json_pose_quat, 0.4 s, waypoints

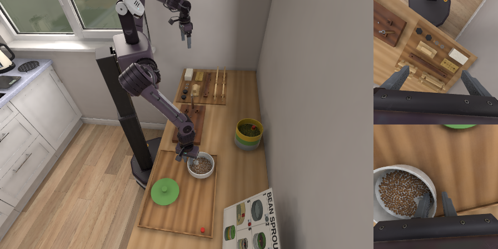R 154 -525 35, 0 0 -100, -77 63 0, 25. L 383 108 373, 0 0 -100, 0 100 0, 110. Base. Camera 10 -1100 956, 18 66 -73, 94 -33 -7
{"right": {"position": [0.154, -0.525, 0.035], "rotation": [0.000, -0.427, 0.904, 0.002], "gripper": 0.025}, "left": {"position": [0.383, 0.108, 0.373], "rotation": [0.001, 0.000, -1.000, -0.001], "gripper": 0.110}, "base": [0.000, 0.000, 0.000]}

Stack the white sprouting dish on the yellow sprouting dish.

{"right": {"position": [0.155, -0.525, 0.036], "rotation": [-0.001, -0.426, 0.905, 0.000], "gripper": 0.000}}
